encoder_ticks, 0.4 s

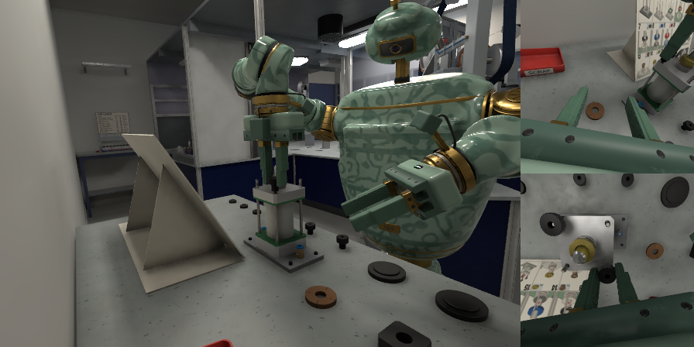R joints 128 16 -106 84 -96 102 -155, 535 -56 1020, 1 1 -100, -10 99 1, 24. L joints 71 59 -61 129 66 -47 -141, 532 111 985, 60 -67 -44, -74 -67 0, 57. Torso joints 235. Base. Camera 893 317 1125, -64 -74 -18, -75 66 -5
3509,2231,843,2998,951,3211,288,24,2852,2717,1357,3518,2804,1515,440,57,235,0,0,2048

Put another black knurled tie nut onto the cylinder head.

3504,2230,845,2998,945,3211,425,0,2852,2717,1357,3517,2804,1515,440,57,235,0,0,2048
